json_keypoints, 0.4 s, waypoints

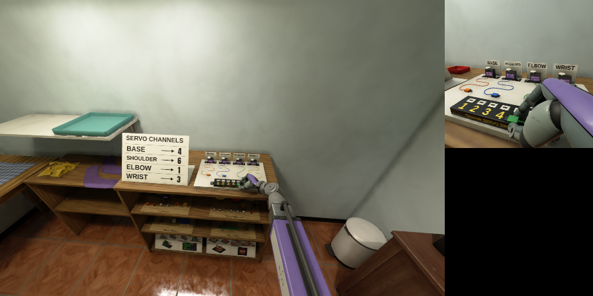R 673 269 44, 3 69 -72, 96 18 21, 0, tips 15 36 122, 16 61 122, 7 35 82, -8 31 74, -18 32 67. Base. Camera 42 196 705, 81 23 -55, 27 -96 0
{"arm": {"points": [669.2, 185.8, 131.2, 663.2, 266.7, 42.2, 682.4, 270.4, 46.5], "thumb": [15.1, 36.4, 121.8], "index": [15.9, 61.0, 121.7], "middle": [6.5, 34.7, 81.6], "ring": [-8.0, 30.5, 74.2], "little": [-17.7, 31.8, 66.7]}, "base": [0.0, 0.0, 0.000]}

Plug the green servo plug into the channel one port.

{"arm": {"points": [666.4, 185.2, 128.3, 662.6, 266.6, 39.6, 681.7, 270.2, 44.4], "thumb": [15.3, 40.5, 120.7], "index": [16.9, 54.4, 120.8], "ring": [-8.2, 30.5, 74.0], "little": [-17.1, 32.0, 67.2]}, "base": [-0.1, 0.0, 0.000]}
